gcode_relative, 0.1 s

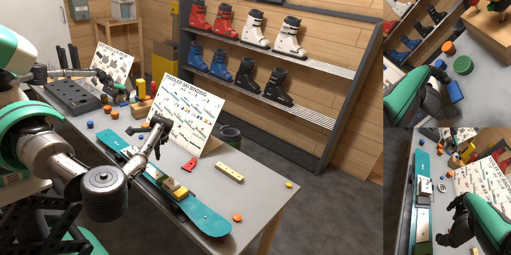R 424 -264 158, 4 -1 -100, 53 85 2, 40, tips 15 9 124, 15 84 125, 6 44 74, -10 40 66, -22 39 60. L 682 387 31, 0 2 -100, -99 14 0, 63, tips 15 -8 124, 24 -86 125, 6 -86 125, -10 -40 66, -21 -39 60. Base. Camera -91 -910 817, 62 56 -55, 69 -72 5

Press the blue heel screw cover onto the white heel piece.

T1 G91 G1 X0.6 Y-2.7 Z1.8 A0.2 B0.1 C-4.0 S39.5
T2 G91 G1 X0.0 Y0.0 Z0.0 A0.0 B0.0 C0.0 S63.2
